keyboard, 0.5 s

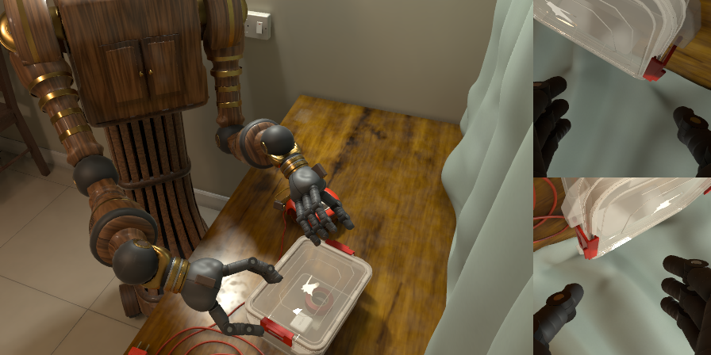R -4 683 481, 93 37 -9, 27 -48 84, 76, tips 0 -47 145, 23 46 146, 0 46 147, -23 46 147. L 149 684 671, 52 43 -74, 57 46 68, 102, tips 0 60 145, 23 -60 147, 0 -60 147, -23 -59 147. Camera 852, 0 63 77, 100 0 0

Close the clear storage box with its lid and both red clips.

R> a48 r20 w16 i10 e4 l4 L> d8 r10 s8 i7 q14 j18 z24 thumb 0 30 -20 index 0 -33 -18 middle 0 -34 -18 ring 0 -34 -18
